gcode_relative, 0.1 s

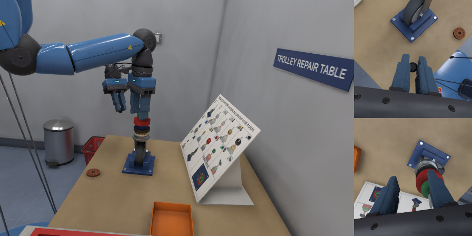R 494 -72 239, 0 1 -100, -42 91 0, 50. L 439 156 178, 25 -51 -82, -90 -43 -1, 15. Base. Camera 421 -837 499, 24 91 -33, 97 -22 12

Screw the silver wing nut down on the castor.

T1 G91 G1 X9.9 Y10.3 Z0.0 A0.0 B0.0 C0.0 S50.1
T2 G91 G1 X-1.7 Y-3.9 Z21.1 A0.0 B0.0 C0.0 S0.0
